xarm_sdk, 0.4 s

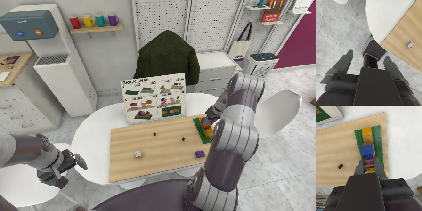R 428 -449 98, 10 11 -99, -6 -99 -12, 31. L 265 262 238, 0 0 -100, 34 -94 0, 94. Base. Camera 17 -21 819, 64 -17 -75, -25 -97 0
right.set_servo_cartesian([427.7, -448.9, 97.7, -173.3, -5.1, -4.1])
right.set_gripper_position(277)
left.set_servo_cartesian([265.3, 262.3, 237.9, 180.0, -0.1, 19.7])
left.set_gripper_position(850)
base.move(0.0, 0.0, 0.0)

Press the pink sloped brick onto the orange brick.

right.set_servo_cartesian([434.5, -446.3, 89.7, -179.3, -0.2, -3.9])
right.set_gripper_position(195)
base.move(0.1, 0.1, 0.0)
